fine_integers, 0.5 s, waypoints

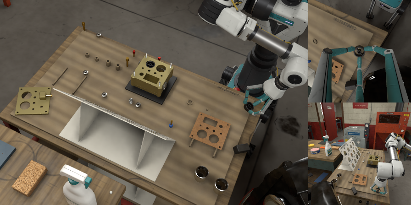R 507 63 54, 2 -29 -96, 3 96 -29, 34, tips 0 -24 199, 20 11 199, -21 12 199. Base. Camera 1451 65 1250, -51 -24 -83, -51 86 7
50739,6280,5401,385,30840,-4585,3422,0,-2427,19876,1969,1126,19914,-2054,1156,19920,0,0,0

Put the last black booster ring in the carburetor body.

52783,-6020,11272,-1684,31153,-3286,1907,0,-1574,19681,720,424,19515,-803,507,19519,-4,-1,3
